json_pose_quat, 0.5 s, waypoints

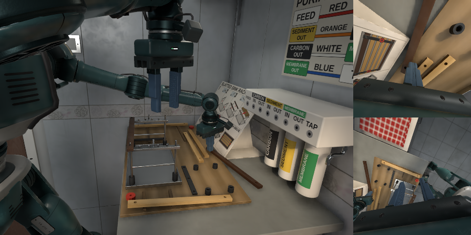R 421 -110 326, 1 0 -100, -78 -63 -1, 38. L 635 272 35, 9 10 -99, -88 -45 -13, 0. Base. Camera 398 -526 432, 11 95 -31, 99 -10 3
{"right": {"position": [0.421, -0.110, 0.326], "rotation": [0.003, -0.903, 0.430, -0.002], "gripper": 0.038}, "left": {"position": [0.635, 0.272, 0.035], "rotation": [0.066, -0.851, 0.521, -0.014], "gripper": 0.000}, "base": [0.000, 0.000, 0.000]}

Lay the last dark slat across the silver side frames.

{"right": {"position": [0.421, -0.111, 0.326]}, "left": {"position": [0.651, 0.250, 0.045], "rotation": [0.048, -0.818, 0.572, -0.033], "gripper": 0.029}}
